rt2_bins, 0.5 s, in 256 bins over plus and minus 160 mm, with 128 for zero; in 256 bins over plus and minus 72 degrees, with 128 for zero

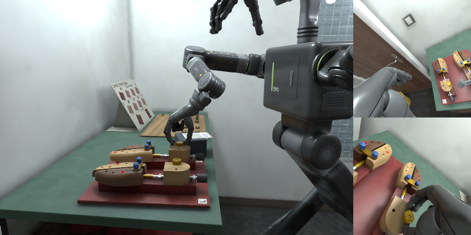R 455 2 102, 0 0 -100, 95 -30 0, 35, tips 15 21 124, 24 71 125, 6 71 125, -10 41 63, -21 39 57. L 358 225 445, 0 0 -100, -100 -10 0, 96, tips 15 12 123, 21 -106 124, 4 -106 125, -13 -107 122, -28 -104 102. Base. Camera 589 769 361, -15 -96 -22, -99 16 0

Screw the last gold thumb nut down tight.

0 127 128 128 128 128 158 164 128 128 128 128 128 128 128 128 128 128 127 130 128 128 129 128 128 128 128 128 128 0 128 128 128 128 128 128 128 128 128 128 128 128 128 128 128 128 128 128
